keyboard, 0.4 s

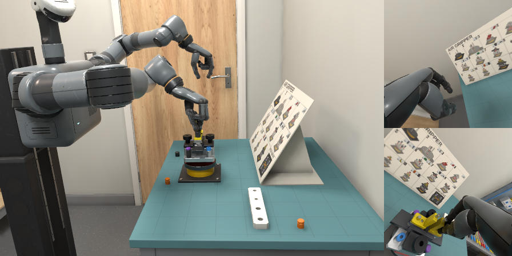R 3 285 987, 4 98 -17, 96 -8 -26, 0, tips 15 40 124, 24 50 125, 6 44 75, -13 40 66. L 37 164 1314, 0 100 0, -98 0 -22, 12, tips 17 -27 123, 25 -66 125, 6 -44 75, -13 -41 67. Base. Camera 467, -2 28 96, 100 6 0

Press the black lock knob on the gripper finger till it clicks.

R> thumb 2 13 -5 index -1 -14 -5 middle 0 0 -3 ring 0 0 -2 L> x1
